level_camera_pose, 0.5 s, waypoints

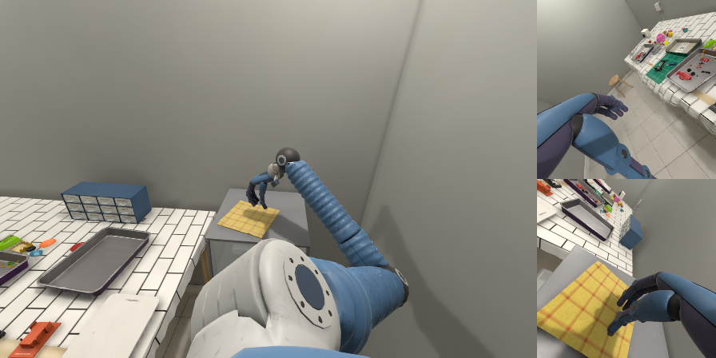R -18 490 762, 0 100 -1, -90 0 44, 31, tips 15 18 144, 23 65 142, 6 64 142, -10 65 137. L -734 257 69, 0 100 0, 100 0 -7, 116, tips 15 27 139, 23 -111 142, 6 -111 142, -10 -112 137. Camera 696, 2 44 90, 100 -3 0
R496623441500600499410500544031t500500500i500500500m500500500r500500500 L316564267500600500600500493116t500500500i500500500m500500500r500500500

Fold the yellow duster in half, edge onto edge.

R506633433500600500408500538031i500499500
